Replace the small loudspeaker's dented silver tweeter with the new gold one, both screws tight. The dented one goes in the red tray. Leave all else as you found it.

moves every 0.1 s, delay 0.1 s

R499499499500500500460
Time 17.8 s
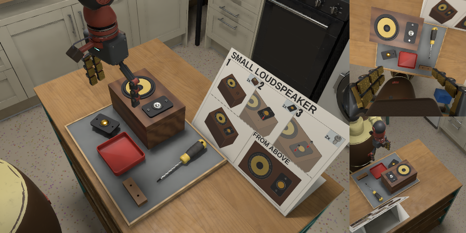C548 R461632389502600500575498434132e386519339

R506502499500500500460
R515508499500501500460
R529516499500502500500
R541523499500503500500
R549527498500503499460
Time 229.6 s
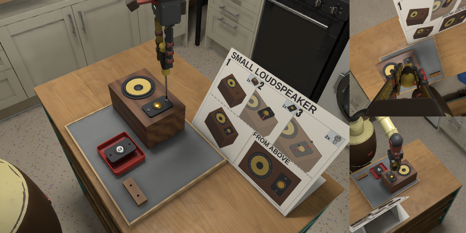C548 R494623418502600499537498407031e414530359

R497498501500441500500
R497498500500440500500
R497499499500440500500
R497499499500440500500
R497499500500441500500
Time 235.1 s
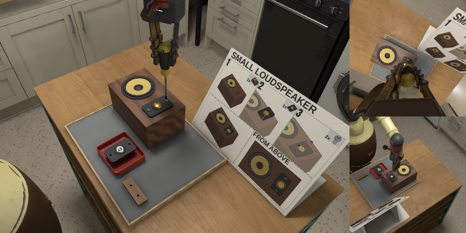C548 R494624416502600500594498467031e414531360

R497499498500441500500
R497499498500440500500
R497499498500440500500
R497499498500440500500
R498499497500441500500
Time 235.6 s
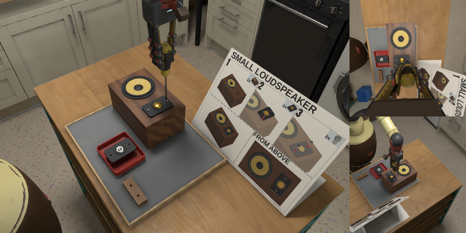C548 R497624416500600502574499567031e413530359

R499499497501445500500
R499501498501464500500
R499503499
R499502499
R500500499500500500500
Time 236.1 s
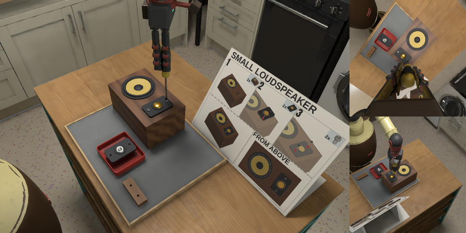C548 R498625417499600502520498598031e413530359

hold
hold
R499501500500521499500
R499501501500543499500
R499501502500553499500
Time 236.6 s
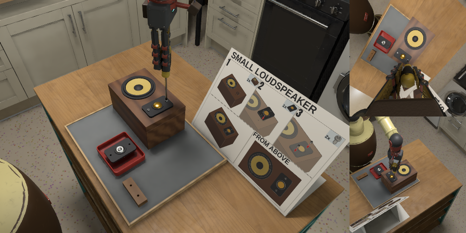C548 R498625416499600502538498593031e413530359

R500501501500552500500
R500501501500544500500
R500501500501535500500
R500501499501530500500
R500501499501528500500
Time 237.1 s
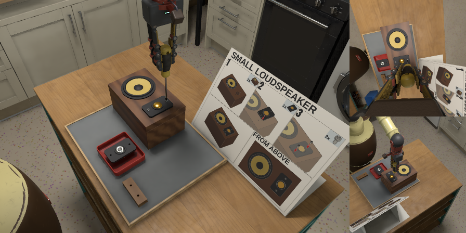C548 R496625416501600501592498540031e413531360

R500501499501528500500
R500501500501528500500
R500501500501529500500
R500501500500528500500
R499498499500497500500
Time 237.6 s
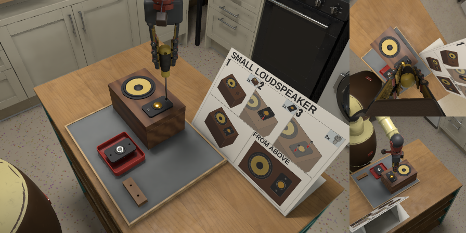C548 R495625416502600501600498493031e414531360

hold
hold
hold
hold
R499492499
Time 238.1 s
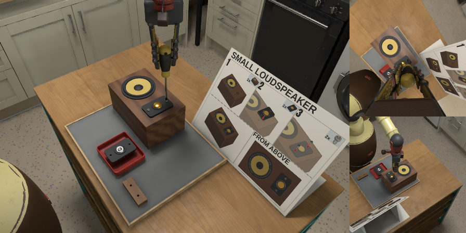C548 R495625416502600501600498501031e414531360

R499486496500501500500
R497483482500506500500
R495486464500513500500
R493492448500519500500
R493499439500523500500
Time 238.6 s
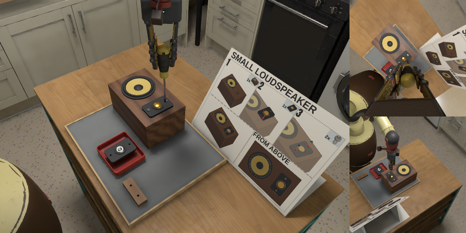C548 R493620407502600501599498488031e410528355

R493512440499524500500
R494524446499524500500
R494535451499524500500
R494539452499524500500
R492540451499524500500
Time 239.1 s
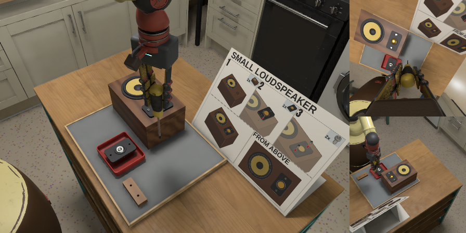C548 R489631379502600501585498448031e403524343

R492538452499523500500
R494534464499517500500
R497529479499510500500
R499526492499504500500
R500523498
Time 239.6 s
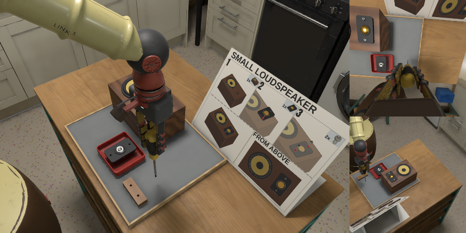C548 R486650361502600500566499425031e405526339

R501519502
R505513506
R513509514
R521514521
R526519525
